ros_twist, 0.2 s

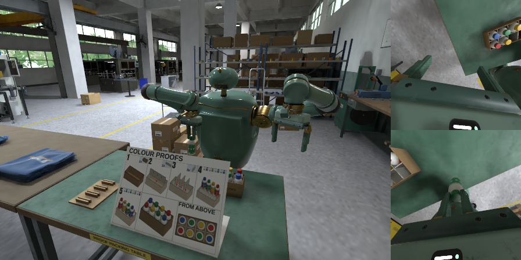R 337 -76 1046, -1 -1 -100, -4 -100 1, 22. L 422 417 1139, 0 0 -100, -39 -92 0, 110. Base. Camera 1215 504 1432, -80 -51 -31, -53 85 -1

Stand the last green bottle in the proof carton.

right_twist: {linear: {x: 0.057, y: 0.168, z: 0.001}, angular: {x: 0.00, y: 0.00, z: 0.00}}
right_gripper: {position: 0.017}
left_twist: {linear: {x: 0.001, y: -0.003, z: -0.001}, angular: {x: 0.00, y: 0.00, z: 0.00}}
left_gripper: {position: 0.110}
cmd_vel: {linear: {x: 0.000, y: 0.000}, angular: {z: 0.00}}
